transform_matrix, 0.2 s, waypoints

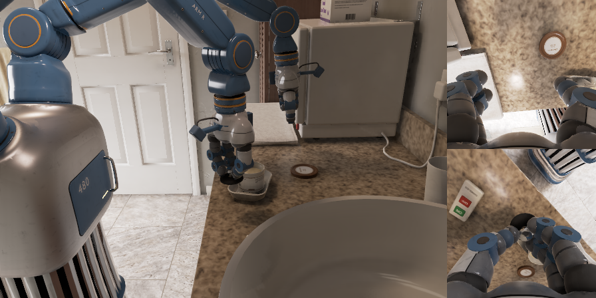R 497 -46 111, 0 0 -100, -64 77 0, 8, tips 0 -14 116, 16 17 117, -16 17 117. L 639 224 146, 9 -1 -100, -7 -100 0, 86, tips 0 55 116, 15 -54 118, -15 -54 117. Camera 534 -662 408, -8 92 -39, 100 6 -5
right matrix: -0.768 -0.640 -0.003 0.497 -0.640 0.768 -0.001 -0.046 0.003 0.001 -1.000 0.111; gripper: 0.008; thumb: 0.000 -0.014 0.116; index: 0.016 0.017 0.117; middle: -0.016 0.017 0.117
left matrix: 0.994 -0.072 0.086 0.639 -0.072 -0.997 -0.009 0.224 0.087 0.003 -0.996 0.146; gripper: 0.086; thumb: 0.000 0.055 0.116; index: 0.015 -0.054 0.118; middle: -0.015 -0.054 0.117

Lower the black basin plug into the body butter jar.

right matrix: -0.768 -0.640 -0.002 0.506 -0.640 0.768 -0.001 -0.024 0.003 0.000 -1.000 0.117; gripper: 0.000; thumb: 0.000 -0.010 0.115; index: 0.013 0.013 0.116; middle: -0.013 0.013 0.115
left matrix: 0.994 -0.072 0.086 0.639 -0.072 -0.997 -0.010 0.224 0.087 0.003 -0.996 0.146; gripper: 0.087
